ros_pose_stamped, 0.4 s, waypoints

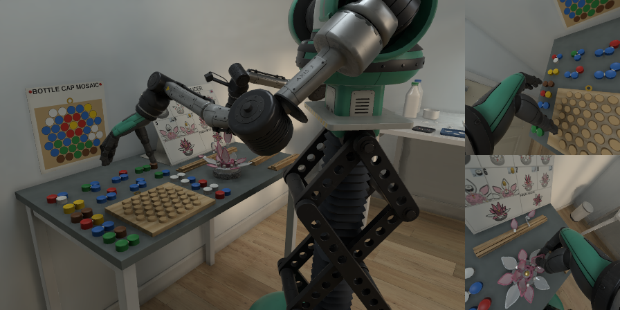R 293 -333 157, 19 13 -97, -16 -97 -16, 0, tips 15 37 124, 18 48 125, 6 45 62, -10 43 56, -22 42 51. L 549 15 166, 0 0 -100, -100 0 0, 96, tips 15 12 123, 21 -106 124, 4 -106 125, -13 -107 122, -28 -104 102. Base. Camera 279 882 476, 0 -95 -32, -100 0 1
right_pose: {position: {x: 0.2934, y: -0.3332, z: 0.1570}, orientation: {x: -0.989, y: 0.086, z: -0.090, w: 0.074}}
right_gripper: {position: 0.0000}
right_thumb: {thumb_x: 0.0151, thumb_y: 0.0367, thumb_z: 0.1244}
right_index: {index_x: 0.0176, index_y: 0.0484, index_z: 0.1246}
right_middle: {middle_x: 0.0063, middle_y: 0.0454, middle_z: 0.0624}
right_ring: {ring_x: -0.0105, ring_y: 0.0425, ring_z: 0.0558}
right_little: {little_x: -0.0220, little_y: 0.0419, little_z: 0.0512}
left_pose: {position: {x: 0.5493, y: 0.0149, z: 0.1662}, orientation: {x: 0.707, y: -0.707, z: -0.001, w: 0.001}}
left_gripper: {position: 0.0960}
left_thumb: {thumb_x: 0.0151, thumb_y: 0.0120, thumb_z: 0.1231}
left_index: {index_x: 0.0211, index_y: -0.1057, index_z: 0.1242}
left_middle: {middle_x: 0.0040, middle_y: -0.1062, middle_z: 0.1253}
left_ring: {ring_x: -0.0125, ring_y: -0.1069, ring_z: 0.1216}
left_little: {little_x: -0.0281, little_y: -0.1044, little_z: 0.1022}
base: {forward: 0.0000, left: 0.0000, turn_left: 0.000}

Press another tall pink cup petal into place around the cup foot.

right_pose: {position: {x: 0.2907, y: -0.3276, z: 0.1233}, orientation: {x: -0.989, y: 0.099, z: -0.083, w: 0.077}}
right_thumb: {thumb_x: 0.0169, thumb_y: 0.0490, thumb_z: 0.1201}
right_index: {index_x: 0.0186, index_y: 0.0415, index_z: 0.1217}
right_middle: {middle_x: 0.0063, middle_y: 0.0454, middle_z: 0.0623}
right_ring: {ring_x: -0.0107, ring_y: 0.0428, ring_z: 0.0554}
right_little: {little_x: -0.0215, little_y: 0.0419, little_z: 0.0512}
left_pose: {position: {x: 0.5493, y: 0.0143, z: 0.1659}, orientation: {x: 0.708, y: -0.707, z: -0.001, w: 0.000}}
base: {forward: 0.0001, left: 0.0001, turn_left: 0.000}
